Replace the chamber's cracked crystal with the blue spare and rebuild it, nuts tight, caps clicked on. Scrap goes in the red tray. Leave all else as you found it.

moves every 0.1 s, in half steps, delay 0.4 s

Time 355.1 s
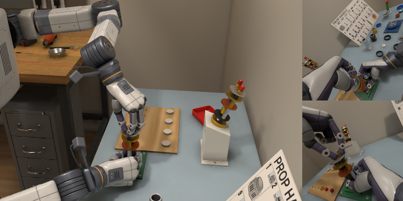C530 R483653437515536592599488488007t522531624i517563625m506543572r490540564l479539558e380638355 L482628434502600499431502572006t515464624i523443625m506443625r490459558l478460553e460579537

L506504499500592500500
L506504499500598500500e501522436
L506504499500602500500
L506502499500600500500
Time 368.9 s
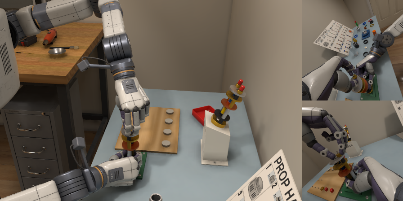C530 R483653437515536592599488488007t522531624i517563625m506543572r490540564l479539558e380639355 L482628434501600499448502585016t515469624i524438625m506437626r490459563l478460558e457563536

L504502495501388502500r500501501
L505502497501388502500e493534398
L505504497500394500500e498574409
L504510498503406501500t500496500i500505500m500506500e493574416
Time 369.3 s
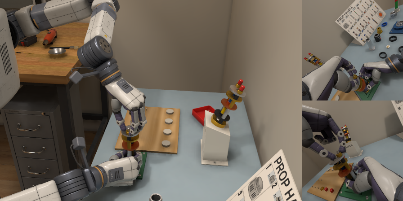C530 R483653437515536592599488488007t522531624i517563625m506543572r490540564l479539558e380639355 L482628434502600498406502535016t515469624i524438625m506437626r490459565l479460559e456563525

L504510498503424501500e486546433
L501508497502444504500t500496500i500505500m500506499
L502506499501470502500t500501500i500506500m500501499
L504506500501492502500i500506500m500501499
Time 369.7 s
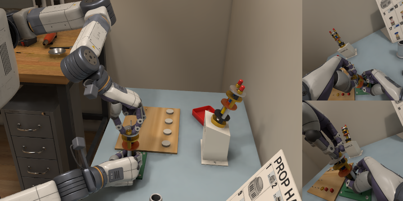C530 R483653437515536592599488488007t522531624i517563625m506543572r490540564l479539558e380639355 L482628433503600499404503472016t515469624i524438625m506438626r490460566l478461560e456569512

L503504501501512502500t500497499i499502499m500504499
L502504499501530502500t501491498i498502498m500505498r500500498l501499498
L502504499500550500500m500505498r500500497
L503504501500566500500t501492498i499504498m500505498l501500497
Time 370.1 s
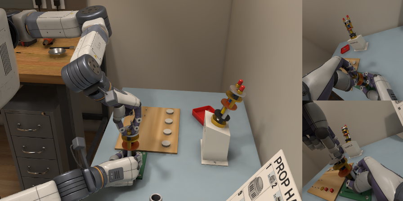C530 R483653437515536592599488488007t522531624i517563625m506543572r490540564l479539558e380639355 L482628434502600501418502442009t515467624i525445626m506442625r490460566l478461560e453575501

L504502500500582500500t500493498i499506498r500500497l501500497e523510580
L504502500501596502500r500500497
L504504500499602503500t499493498i499505498l500500498
L504504503498604501500r500500497l500500498
